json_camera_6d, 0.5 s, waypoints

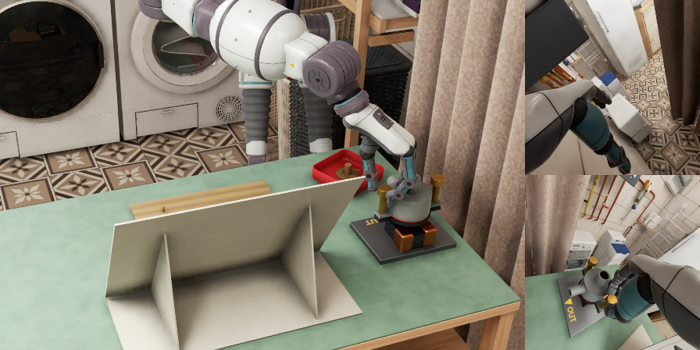R 231 20 1655, -3 85 53, 88 27 -39, 19, tips 21 37 154, 34 77 156, 9 77 155. L 923 -223 1963, -3 84 53, -12 -53 84, 119, tips 21 13 152, 30 -130 154, 6 -130 154. Camera 1035, 2 -85 -53
{"right": {"position": [0.231, 0.020, 1.655], "rotation": [0.470, -0.455, 0.756, 0.882, 0.269, -0.387], "gripper": 0.019, "thumb": [0.021, 0.037, 0.154], "index": [0.034, 0.077, 0.156], "middle": [0.009, 0.077, 0.155]}, "left": {"position": [0.923, -0.223, 1.963], "rotation": [-0.993, 0.041, -0.111, -0.115, -0.534, 0.838], "gripper": 0.119, "thumb": [0.021, 0.013, 0.152], "index": [0.030, -0.130, 0.154], "middle": [0.006, -0.130, 0.154]}}

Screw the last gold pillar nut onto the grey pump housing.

{"right": {"position": [0.231, 0.020, 1.658], "rotation": [0.629, -0.402, 0.666, 0.777, 0.354, -0.521], "gripper": 0.001, "thumb": [0.025, 0.069, 0.142], "index": [0.031, 0.062, 0.150], "middle": [0.009, 0.064, 0.148]}, "left": {"position": [0.923, -0.224, 1.964], "rotation": [-0.993, 0.040, -0.111, -0.115, -0.533, 0.838], "gripper": 0.119, "thumb": [0.021, 0.013, 0.152], "index": [0.030, -0.130, 0.154], "middle": [0.006, -0.130, 0.154]}}
